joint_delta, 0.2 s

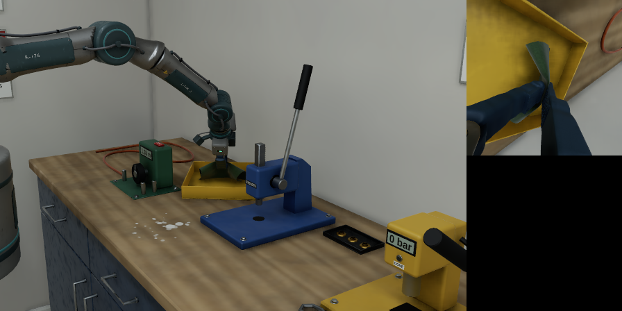R joints -1 76 51 39 40 10, 836 116 935, 30 41 -86, 51 70 51, 2. Torso joints 358. Camera -44 -1303 1439, 52 81 -27, 84 -54 0

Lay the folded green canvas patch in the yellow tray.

R518495545534478442498
